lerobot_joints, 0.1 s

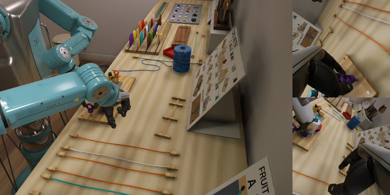R joints -4 81 1 119 96 -53 -30, 390 -340 152, 0 0 -100, 62 79 0, 25, tips 15 19 124, 15 75 125, 7 43 74. L joints 62 -16 -96 95 28 -103 77, 290 -148 70, -6 24 -97, -90 41 15, 11, tips 16 -28 124, 15 -63 125, 6 -45 63. Torso joints 325. Base. Camera 376 -909 643, 14 79 -59, 98 -18 -1
{"right_j1.pos": -4.1, "right_j2.pos": 80.8, "right_j3.pos": 1.3, "right_j4.pos": 118.6, "right_j5.pos": 95.6, "right_j6.pos": -53.1, "right_j7.pos": -30.3, "right_grip.pos": 26, "right_thumb_x.pos": 15.2, "right_thumb_y.pos": 19.0, "right_thumb_z.pos": 124.2, "right_index_x.pos": 15.3, "right_index_y.pos": 74.8, "right_index_z.pos": 125.2, "right_middle_x.pos": 6.6, "right_middle_y.pos": 43.1, "right_middle_z.pos": 74.4, "left_j1.pos": 62.4, "left_j2.pos": -16.1, "left_j3.pos": -96.4, "left_j4.pos": 95.1, "left_j5.pos": 28.1, "left_j6.pos": -103.0, "left_j7.pos": 77.5, "left_grip.pos": 12, "left_thumb_x.pos": 16.5, "left_thumb_y.pos": -27.5, "left_thumb_z.pos": 124.1, "left_index_x.pos": 15.5, "left_index_y.pos": -63.3, "left_index_z.pos": 125.0, "left_middle_x.pos": 6.3, "left_middle_y.pos": -44.6, "left_middle_z.pos": 62.6, "t1.pos": 324.7, "forward.pos": 0.0, "left.pos": 0.0, "turn_left.pos": 0.0}

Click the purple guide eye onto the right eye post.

{"right_j1.pos": -4.1, "right_j2.pos": 80.7, "right_j3.pos": 1.3, "right_j4.pos": 118.6, "right_j5.pos": 95.6, "right_j6.pos": -53.1, "right_j7.pos": -30.4, "right_grip.pos": 26, "right_thumb_x.pos": 15.1, "right_thumb_y.pos": 18.9, "right_thumb_z.pos": 124.2, "right_index_x.pos": 15.4, "right_index_y.pos": 74.2, "right_index_z.pos": 125.2, "right_middle_x.pos": 6.6, "right_middle_y.pos": 43.1, "right_middle_z.pos": 74.5, "left_j1.pos": 61.8, "left_j2.pos": -15.8, "left_j3.pos": -96.3, "left_j4.pos": 95.2, "left_j5.pos": 27.3, "left_j6.pos": -102.9, "left_j7.pos": 77.1, "left_grip.pos": 0, "left_thumb_x.pos": 17.3, "left_thumb_y.pos": -36.5, "left_thumb_z.pos": 122.0, "left_index_x.pos": 16.2, "left_index_y.pos": -56.6, "left_index_z.pos": 123.6, "left_middle_x.pos": 6.3, "left_middle_y.pos": -44.7, "left_middle_z.pos": 62.5, "t1.pos": 325.0, "forward.pos": -0.2, "left.pos": 0.0, "turn_left.pos": 0.0}
